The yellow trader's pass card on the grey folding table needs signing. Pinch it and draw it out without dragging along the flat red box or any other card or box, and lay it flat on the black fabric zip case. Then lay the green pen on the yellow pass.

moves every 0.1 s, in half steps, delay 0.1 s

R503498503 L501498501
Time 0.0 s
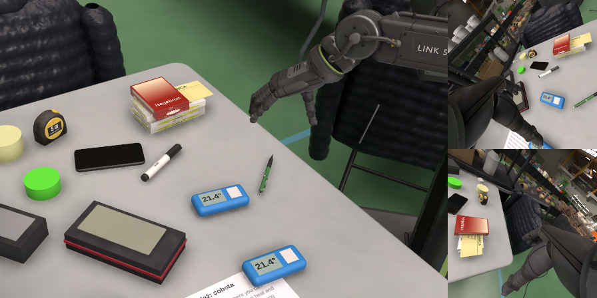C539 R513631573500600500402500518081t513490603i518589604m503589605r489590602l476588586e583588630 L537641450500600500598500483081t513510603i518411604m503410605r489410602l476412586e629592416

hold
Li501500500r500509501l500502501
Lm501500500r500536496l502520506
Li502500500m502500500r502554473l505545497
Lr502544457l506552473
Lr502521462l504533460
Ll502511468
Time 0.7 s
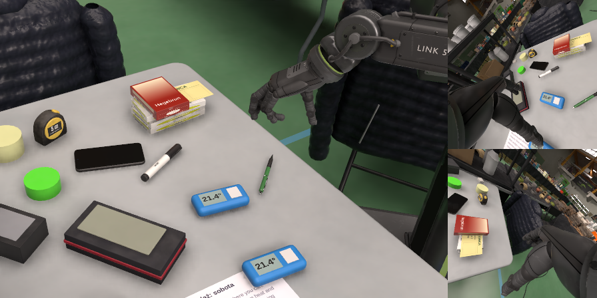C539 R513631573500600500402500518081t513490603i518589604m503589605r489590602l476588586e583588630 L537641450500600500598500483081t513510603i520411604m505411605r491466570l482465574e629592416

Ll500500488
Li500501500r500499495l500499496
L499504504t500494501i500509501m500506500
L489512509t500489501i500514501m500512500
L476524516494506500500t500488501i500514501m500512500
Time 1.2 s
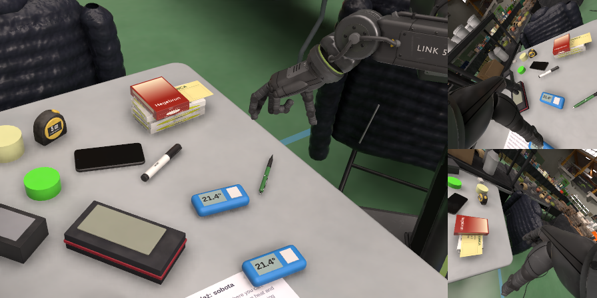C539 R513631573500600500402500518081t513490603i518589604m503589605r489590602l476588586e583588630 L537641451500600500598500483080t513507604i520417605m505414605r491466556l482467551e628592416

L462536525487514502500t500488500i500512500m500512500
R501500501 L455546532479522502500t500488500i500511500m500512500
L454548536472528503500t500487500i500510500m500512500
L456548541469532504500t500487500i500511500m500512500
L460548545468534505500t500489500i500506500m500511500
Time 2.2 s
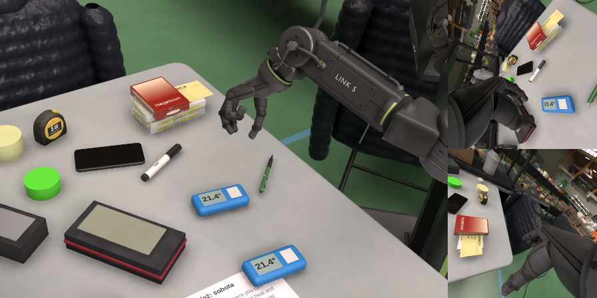C539 R513631573500600500402500518081t513490603i518589604m503589605r489590602l476588586e583588630 L519661465491593465584488448025t513480605i520443605m505442605r491466555l482467550e594632418

L478540567465536502500i500498500e432522540
L485538568465536502500m500498501r500500501l500500501e434502540
L489538570465534502500i500498500e436490538
L492536572466534501500m500499500e436478538
L496536574466534501500e433470544
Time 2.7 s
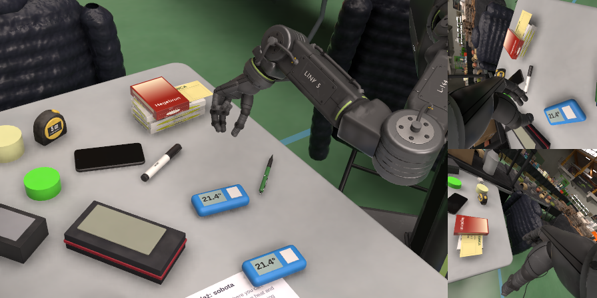C539 R513631573500600500402500518081t513490603i518589604m503589605r489590602l476588586e583588630 L514669479479581445569472433024t513479605i520442605m505443606r492466556l482467550e579633427

L500532575467536499500e432464551
L506530575467536499500e433460555
L509526575467536499500e435456560
L510526576467536499500e434450569
L512524575466534498500e434452581
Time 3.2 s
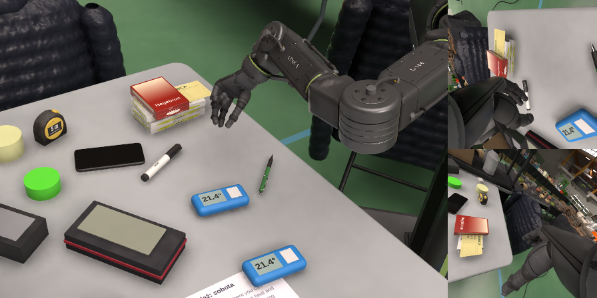C539 R513631573500600500402500518081t513490603i518589604m503589605r489590602l476588586e583588630 L513676495462565434549454426024t513479605i520442605m505442605r492466556l482467550e565625439

L514522575466534498500e437452586
L517518575466534498500e444452593
L517516575466536498500e450454596
L519516576466536498500e456456601
R503498500 L520516575467536497500e463454611
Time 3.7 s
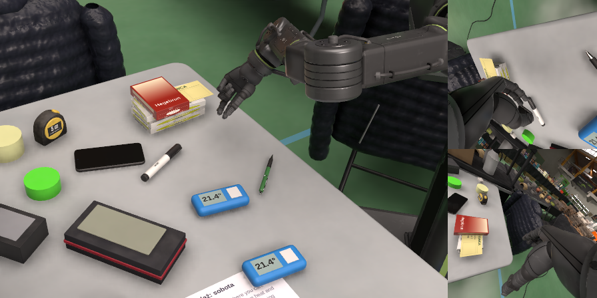C539 R513631573500600500402500518081t513490603i518589604m503589605r489590602l476588586e583588630 L515680511445548431530435430024t513479605i520442605m505442605r492466556l482467550e553614459

L522514576467536497500e470452618
L520512575467536497500e480446622
L519512573469536498500e490448629
L519514573469536498500e499458626
L516512573467536497500e503480613
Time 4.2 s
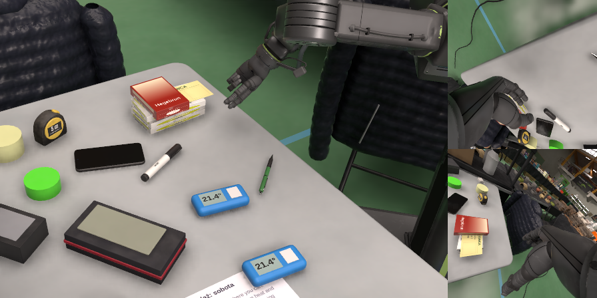C539 R513631574500600500402500518081t513490603i518589604m503589605r489590602l476588586e583588630 L518683527428533439511418444024t513479605i520442605m505442605r492466556l482467550e548603485

L513512573467536497500e505500599
L509514572467536497500e506512586
L504516571469536498500e509518580
L496518571469536498500
L487522568469538498500e507538556
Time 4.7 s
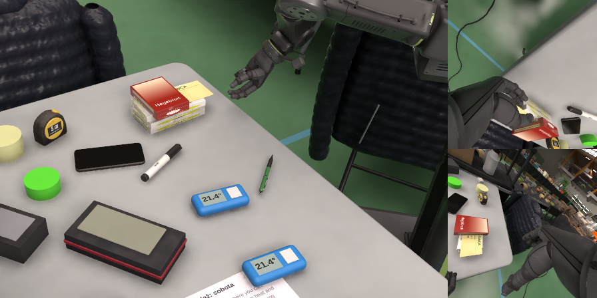C539 R513631574500600500402500518081t513490603i518589604m503589605r489590602l476588586e583588630 L519686544414521453497406465024t513479605i520442605m505442605r492466556l482467550e550605505

L479524560467538497500e501556534
L470526549467538497500e498564517
L464526535472536498500e496564504
L464524523474532498500e496554496
L468518513482524499500e498544493
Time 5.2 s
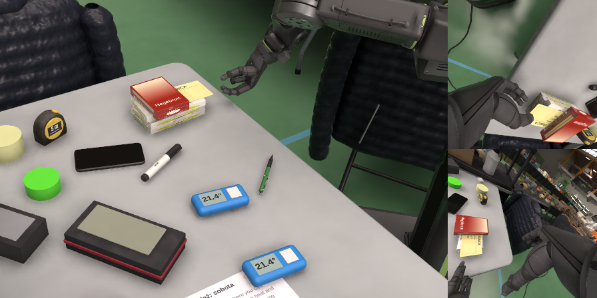C539 R513631574500600500402500518081t513490603i518589604m503589605r489590602l476588586e583588630 L513691556405515474488401490024t513479605i520442605m505442605r492466556l482467550e550617510

L475512506
L483508503
hold
L500502500500502500500
L501500499
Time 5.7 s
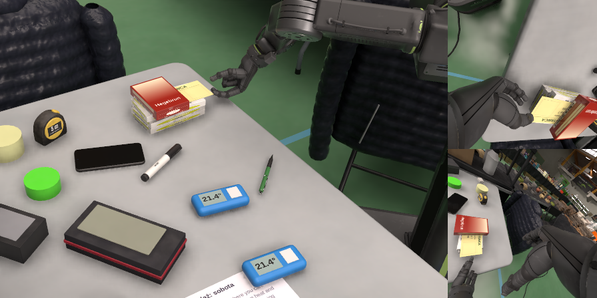C539 R513631574500600500402500518081t513490603i518589604m503589605r489590602l476588586e583588630 L508693558403514480487401497024t513479605i520442605m505442605r492466556l482467550e550620509

hold
hold
L494500494
L480500489
L470502485
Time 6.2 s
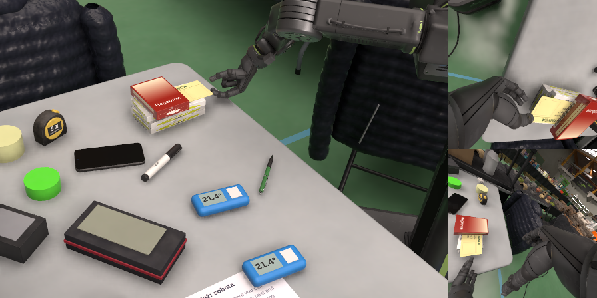C539 R513631574500600500402500518081t513490603i518589604m503589605r489590602l476588586e583588630 L507694557403514481487401498024t513479605i520442605m505442605r492466556l482467550e549620509

L467500482500502500500
L471500484
L477498486
L486500492501502501500
hold
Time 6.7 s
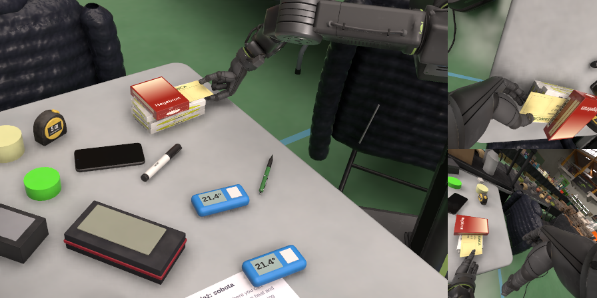C539 R513631574500600500402500518081t513490603i518589604m503589605r489590602l476588586e583588630 L501694555403514482486401498024t513479605i520442605m505442605r492466556l482467550e549621506

hold
L501498499
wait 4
L504498498
hold
hold
L501498499
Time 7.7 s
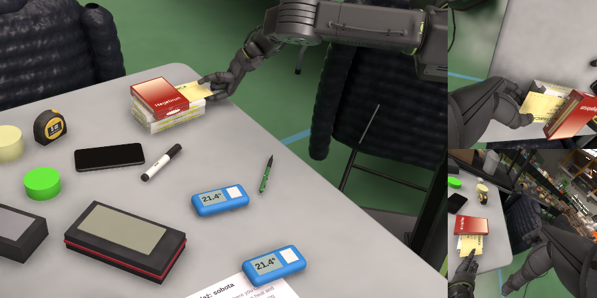C539 R513631574500600500402500518081t513490603i518589604m503589605r489590602l476588586e583588630 L501694554402513482487401497024t513479605i520442605m505442605r492466556l482467550e549621506

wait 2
L501498499t500496500i500503500m500503500
Lt500494500i500504500m500505500
Li500504500m500505500
Lt500495500i500505500m500505500
Lt500495500i500504500m500505500
Lt500495500i500505500m500505500
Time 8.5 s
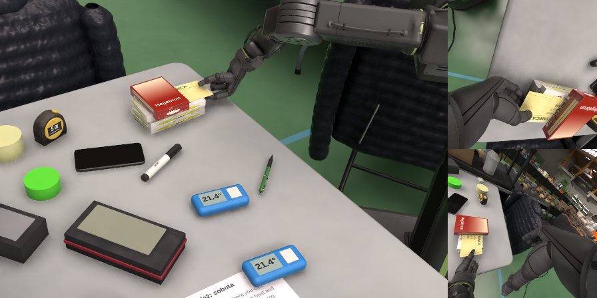C539 R513631574500600500402500518081t513490603i518589604m503589605r489590602l476588586e583588630 L501694554402513482487401497010t513472605i520448605m505449605r492466556l482467550e549621506

Lt500495500i500505500m500505500
Lt500495500i500505500m500505500
Lt500495500i500505500m500505500
Lt500496500i500505500m500505500
Lt500496499i500501500m500502499
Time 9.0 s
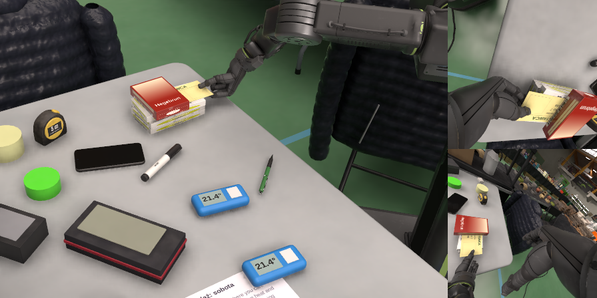C539 R513631574500600500402500518081t513490603i518589604m503589605r489590602l476588586e583588630 L501694554402513482487401497000t513466605i520455606m505455606r492466556l482467550e549621506

Lt501491496i499503498m500504497r500500498l501500498
Lt501485493i498505497m499506496
Lt501485493m499507496r500500497
Li499506498m499507496l500500498
Lr500500498
L501496499501500499500t502486495r500500498l500500498
L501484499507500493500r500500498l501500498
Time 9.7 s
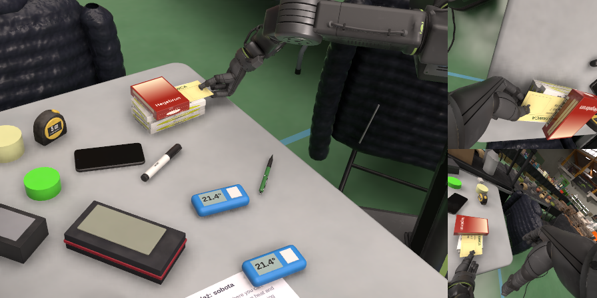C539 R513631574500600500402500518081t513490603i518589604m503589605r489590602l476588586e583588630 L501694554402513482487401497000t513464604i520456605m505456605r492466552l482467547e549620506

L500470497512500487500
L498458496519500483500r500500498l500499498
L497452494521498481500
L494456494521498481500
L497462497518498484500i498506497r500499498l500500498
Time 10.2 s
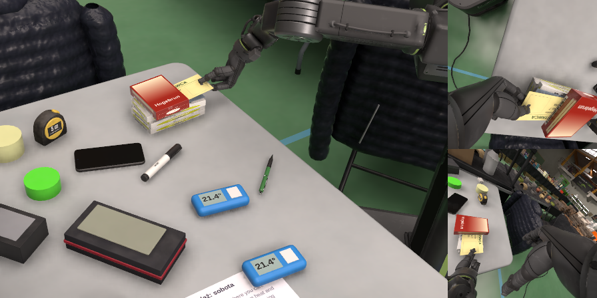C539 R513631574500600500402500517081t513490603i518589604m503589605r489590602l476588586e583588630 L500687554405526484476404487000t513464604i520456605m505456605r492467550l482466545e547615497

L507476504
L522486512
L533494520501500499500
L539498526e503494525
L545498529r500499499l500499500
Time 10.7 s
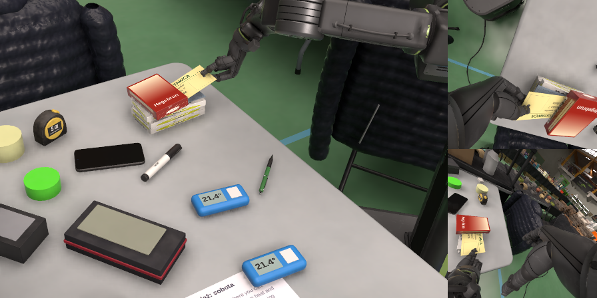C539 R513631574500600500402500518081t513490603i518589604m503589605r489590602l476588586e583588630 L504684556406532485471406480000t513464604i519456605m505456605r492466548l482466543e547613497

L546494524
L548490505
L549486480
L551486455
L547486445
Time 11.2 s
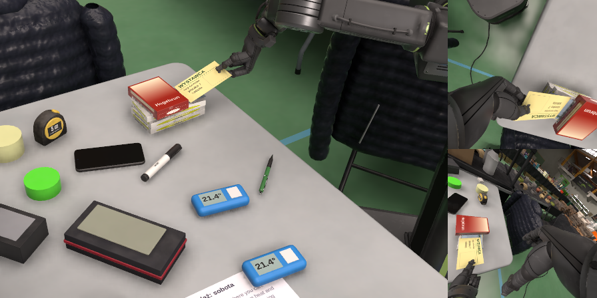C539 R513631574500600500402500517081t513490603i518589604m503589605r489590602l476588586e583588630 L513682558406532486471406480000t513464604i519455605m505456605r492465547l482465543e548610496

L533490457
hold
hold
hold
hold
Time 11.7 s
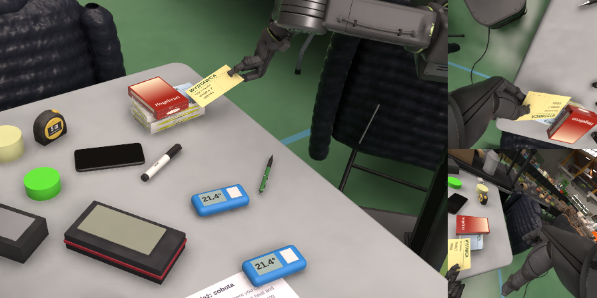C539 R513631574500600500402500518081t513490603i518589604m503589605r489590602l476588586e583588630 L518681552406532486471406480000t513464604i519455605m505456605r492465547l482465543e547608492

L498482484
L494466469501500501500e505464469
L486452445509506505500e510450432
L480446425517514511500
L475450410524522515500
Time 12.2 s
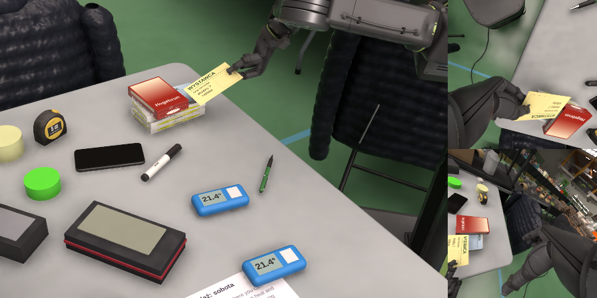C539 R513631574500600500402500517081t513490603i518589604m503589605r489590602l476588586e583588630 L517675546406531488472407478000t513464604i519455605m505456605r492465547l482465543e549601482

L472456402530526518500
L474466397532526519500
L472472396532526522500e570520334
L472478396530526523500e583530347
L472484396527524523500
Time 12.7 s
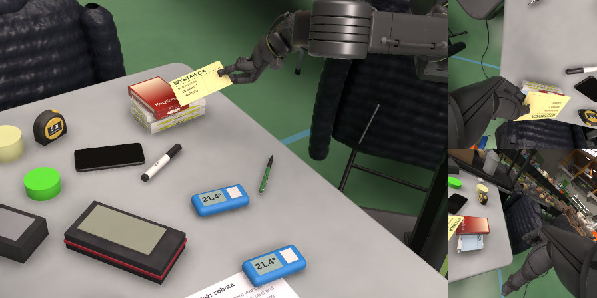C539 R513631573500600500402500517081t513490603i518589604m503589605r489590602l476588586e583588630 L510667525402518512479410462000t513464604i519455605m505456605r492465547l482465543e561603446

L473488395525524523500t500486494r499499500
L473494395522522524500
L472498393519522524500
L473500395516520524500
L473502395512520522500
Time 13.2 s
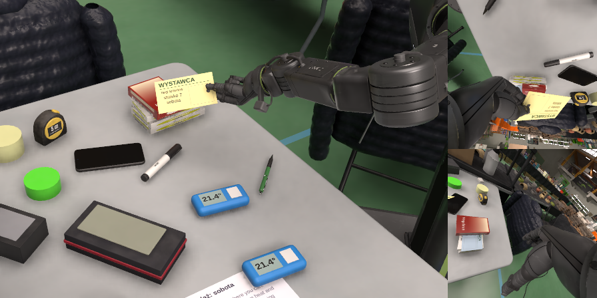C539 R513631573500600500402500517081t513490603i518589604m503589605r489590602l476588586e583588630 L504664503405497530486415450000t512464604i519455605m505456605r491464547l481465543e583614423

L475504396508518521500
L476508394505518518500
L476510392500516517500
L478510390498516517500
L479510392495514517500
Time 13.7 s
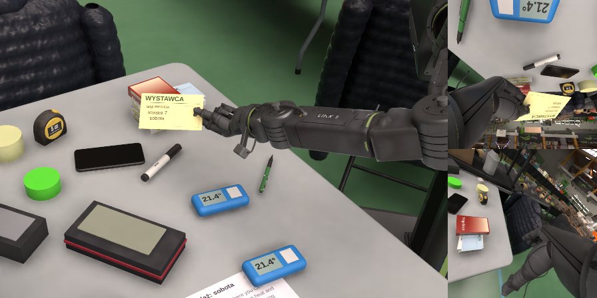C539 R513631573500600500402500518081t513490603i518589604m503589605r489590602l476588586e583588630 L499666480411483543491416447000t512464604i519455605m505456605r491464547l481465543e596622417

L481512396490514516500
L481516396488512513500
L482520397483512512500
L483524399479510510500
L486526398476510508500
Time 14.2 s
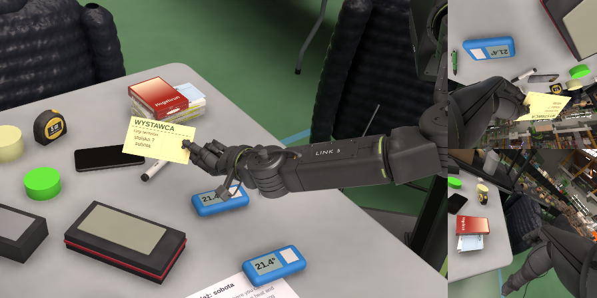C539 R513631573500600500402500518081t513490603i518589604m503589605r489590602l476588586e583588630 L494670457418478554495411455000t512464604i519455605m505456605r491464547l481465543e596623416

L489530398473510505500
L493534400469512504500
L496536402468512502500
L499542405466510501500
L504546409465510499500
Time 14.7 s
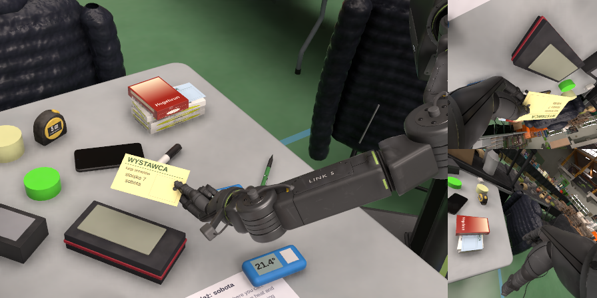C539 R513631573500600500402500518081t513490603i518589604m503589605r489590602l476588586e583588630 L493677435425488565495403476000t512464604i519455605m505456605r491464547l481465543e590626419

L511548419462510497500
L514546430460512495500
L514540447463510495500
L513532463469508495500
L508518480479506496500
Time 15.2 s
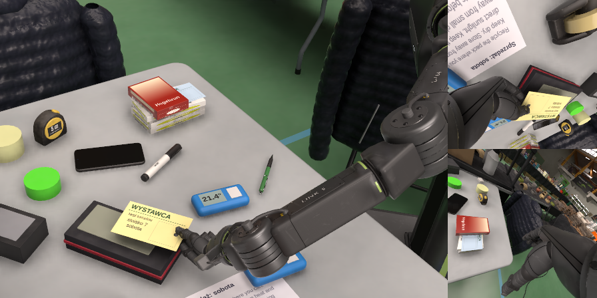C539 R513631573500600500402500518081t513490603i518589604m503589605r489590602l476588586e583588630 L495688420431508572491400503000t512464604i519455605m505456605r491464547l481465543e585629422

hold
hold
hold
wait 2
L503496503
L503496506
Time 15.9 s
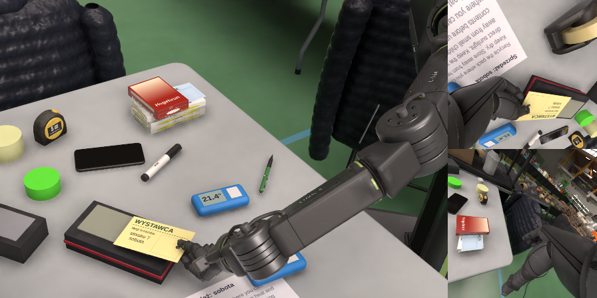C539 R513631573500600500402500518081t513490603i518589604m503589605r489590602l476588586e583588630 L496690418432514572490401510000t512464604i519455605m505456605r491464547l481465543e584629423

hold
hold
hold
L502508504500500503500
L500518506497500506500
L499524504496500507500
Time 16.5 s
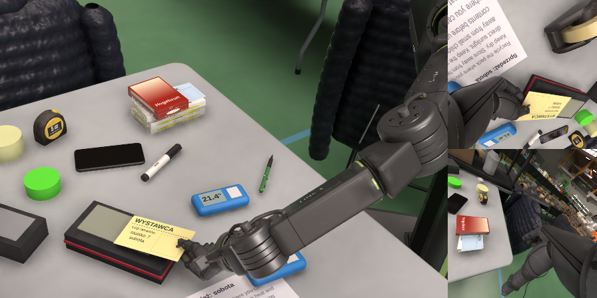C539 R513631573500600500402500518081t513490603i518589604m503589605r489590602l476588586e583588630 L496691418432514572491401510000t512464604i519455605m505456605r491464547l481465543e584629423

L500524503494500506500
L500518503494500506500
L502512504496498507500
L503506503t502486494i499506498
hold
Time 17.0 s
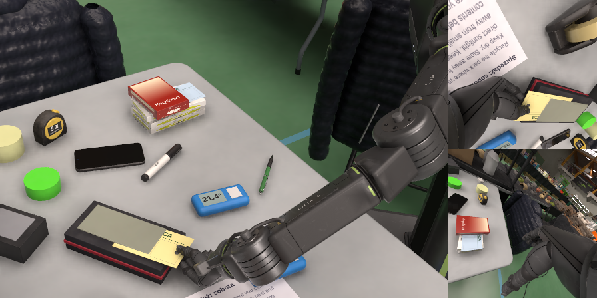C539 R513631573500600500402500518081t513490603i518589604m503589605r489590602l476588586e583588630 L495695419431513572496401513000t512464604i519455605m505456605r491464547l481465543e584631423

hold
hold
Lt501493498i499503499m500504499
Lt499500500i499500500m500501500
Lt500501500i500499500m500499500
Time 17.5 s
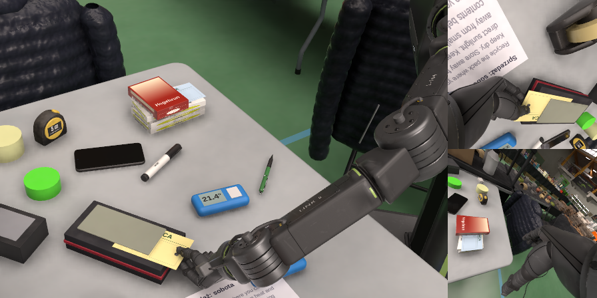C539 R513631573500600500402500518081t513490603i518589604m503589605r489590602l476588586e583588630 L495696419431512571496401513000t513465605i519455605m505456606r491464547l481465543e585631423

Lt500501500i500498500m500498500
Lt500501500i500498500m500497500
Lt500502500i500497500m500497500
Lt500508500i500493500m500494500r500502502l500501502
Li500495500r501502503l501502503
Lm500496500r500501505l501502505
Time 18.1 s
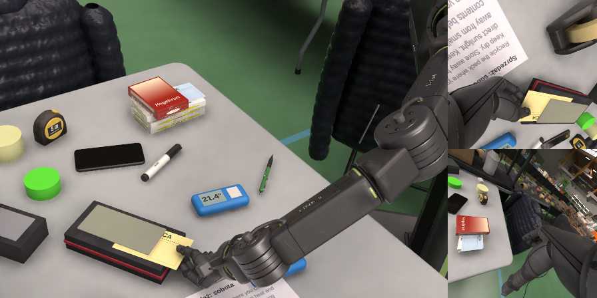C539 R513631573500600500402500518081t513490603i518589604m503589605r489590602l476588586e583588630 L495696419431512571496401513008t512470605i519449605m505450605r491465548l481466544e585631423

Lr500500504l500500503
Lm500499500r500500502l500500503
Lt500501500r500500502
hold
Lr500500502l500500501
L507498501
L517498497
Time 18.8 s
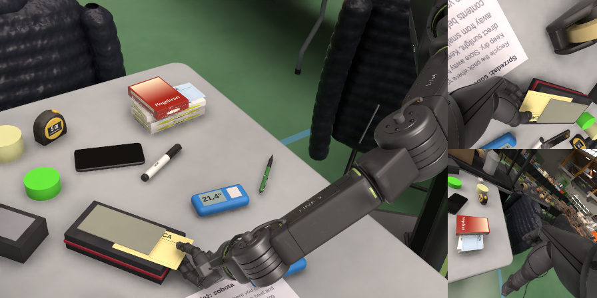C539 R513631573500600500402500518081t513490603i518589604m503589605r489590602l476588586e583588630 L495696419431512571496401513015t512474605i519447605m505447605r492466554l482467549e585631423

L528496491r500500501l501500501
L536494485e524482487
L538486492
L533472506
L526464522497506503500
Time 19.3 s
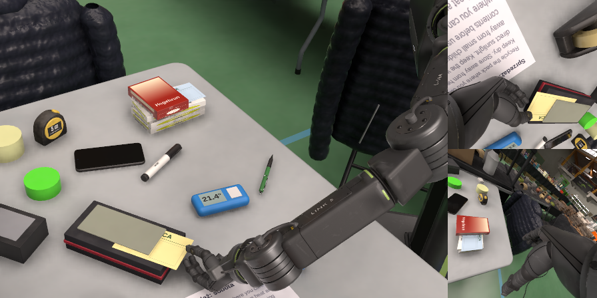C539 R513631573500600500402500518081t513490603i518589604m503589605r489590602l476588586e583588630 L501695417431512571496401514015t512474605i519447605m505447605r492466555l482467550e591627419

L522462532490514507500
L519466538483522512500
L518470542479528516500
L518472545476530519500
L519472546475532520500
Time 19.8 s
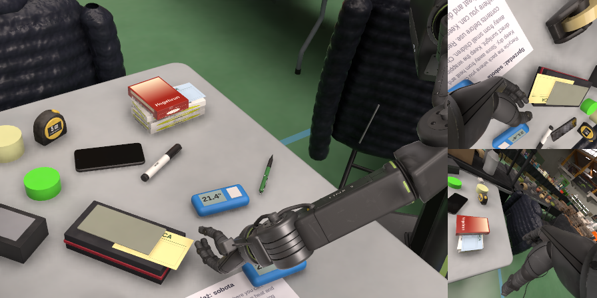C539 R513631573500600500402500518081t513490603i518589604m503589605r489590602l476588586e583588630 L505688424439515578505403523015t512474605i519447605m505447605r492466555l482467550e599623415

L519474546475532520500
L519476546475532520500
L518476548475532520500
L521478548475532520500
L522480549474534519500
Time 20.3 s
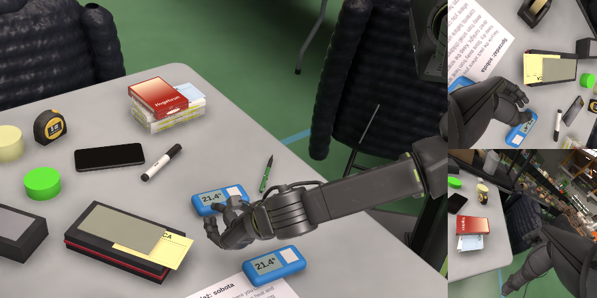C539 R513631573500600500402500518081t513490603i518589604m503589605r489590602l476588586e583588630 L509683434456523587527411538015t512474605i519447605m505447605r492466555l482467550e605622413

L521480548474532519500
L521480548474532519500
L521480550474532519500
L522482549474532519500
L524484550474532519500
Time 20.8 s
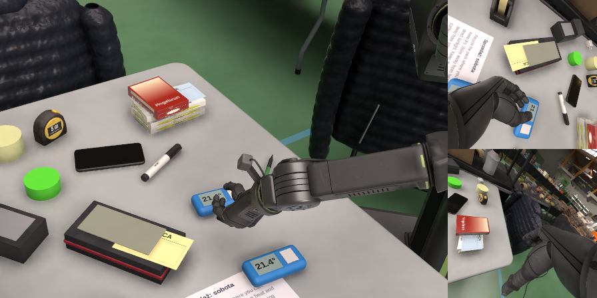C539 R513631573500600500402500518081t513490603i518589604m503589605r489590602l476588586e583588630 L514680444473537589548425545015t512474605i519447605m505447605r492466555l482467550e609621413

L524484550474534519500
L524486550472534518500
L524486550472534518500
L525488552472532518500
L527490550472532518500
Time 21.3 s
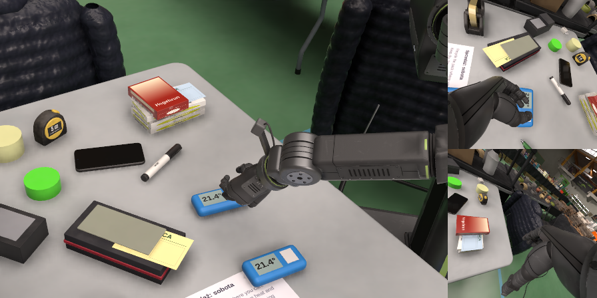C539 R513631573500600500402500518081t513490603i518589604m503589605r489590602l476588586e583588630 L519678455489552584569443545015t512474605i519447605m505447605r492466555l482467550e612620412

L528492552472534518500
L529494550472534518500
L528494552472534518500
L529496550472534518500
L529500550472534518500
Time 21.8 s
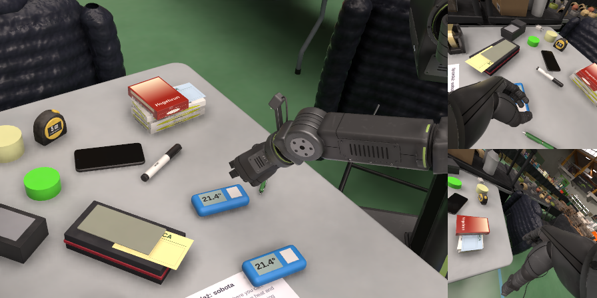C539 R513631573500600500402500518081t513490603i518589604m503589605r489590602l476588586e583588630 L525677465500569573585462536015t512474605i519447605m505447605r492466555l482467550e612620412

L531504549471534516500
L531508549471534516500
L532512547471536516500
L531516546471536516500
L529520545471536516500
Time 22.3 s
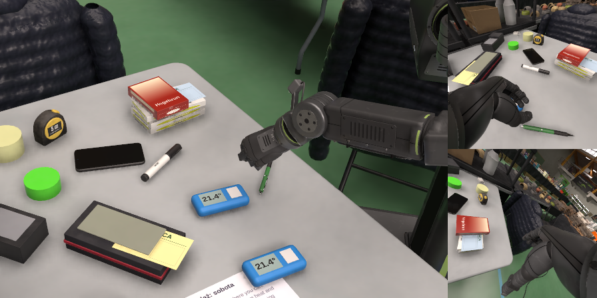C539 R513631573500600500402500518081t513490603i518589604m503589605r489590602l476588586e583588630 L532680475508584554596479519015t512474605i519447605m505447605r492466555l482467550e610620412

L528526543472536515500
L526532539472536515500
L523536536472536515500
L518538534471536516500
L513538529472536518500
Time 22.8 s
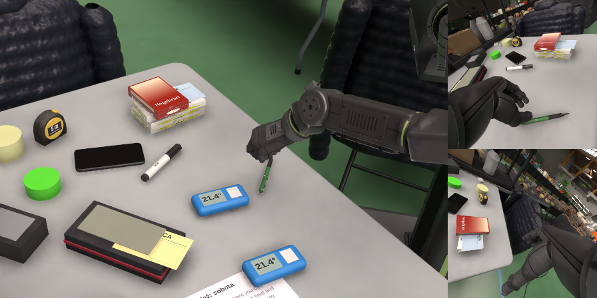C539 R513631573500600500402500518081t513490603i518589604m503589605r489590602l476588586e583588630 L537687482509594533600492495015t512474605i519447605m505447605r492466555l482467550e604621414

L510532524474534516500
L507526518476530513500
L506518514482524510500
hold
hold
